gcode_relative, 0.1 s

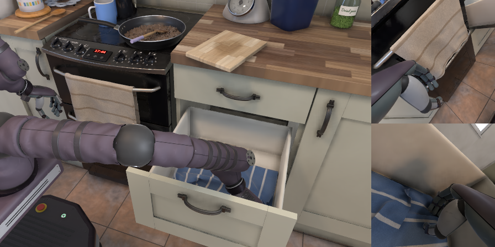R 312 -820 487, -2 -1 -100, -31 -95 1, 29, tips 14 16 139, 21 61 140, 4 59 140, -12 60 136, -27 63 121. L 416 24 645, 0 0 -100, -93 37 0, 25, tips 15 -22 140, 21 -61 141, 4 -62 141, -13 -62 136, -27 -65 120. Camera -300 -817 1391, 72 26 -64, 34 -94 0

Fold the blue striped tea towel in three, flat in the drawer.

T1 G91 G1 X0.0 Y0.0 Z0.0 A0.0 B0.0 C0.0 S25.1
T1 M100 (index) 0.0 -1.2 0.0
T1 M100 (middle) 0.0 -1.5 0.0
T1 M100 (ring) 0.0 -1.5 0.0
T1 M100 (little) 0.0 -1.5 0.0
T2 G91 G1 X0.0 Y0.0 Z0.0 A0.0 B0.0 C0.0 S25.1
